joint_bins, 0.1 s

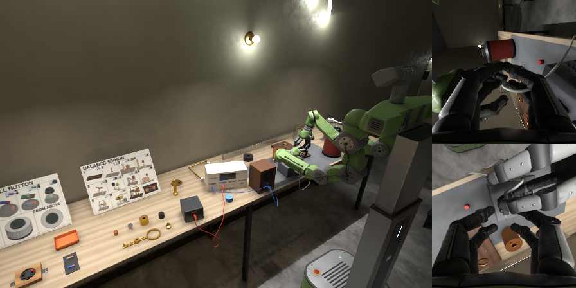R joints -15 13 51 57 135 147 67, 566 -6 185, 7 25 -97, 25 93 26, 32, tips 19 -22 146, 18 25 146, -18 20 146, -18 -20 146. L joints 7 -14 61 47 113 -113 -55, 517 8 181, 10 -97 -24, 6 24 -97, 0, tips 18 4 145, 18 -6 146, -18 -12 146, -18 16 146. Torso joints 743. Base. Camera -595 1356 1085, 77 -44 -45, -50 -87 -1

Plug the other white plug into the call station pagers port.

128 128 128 128 128 128 128 60 128 128 128 128 128 128 128 128 128 128 128 128 128 128 128 128 128 128 128 0 128 128 128 128 128 128 128 128 128 128 128 128 128 128 128 128
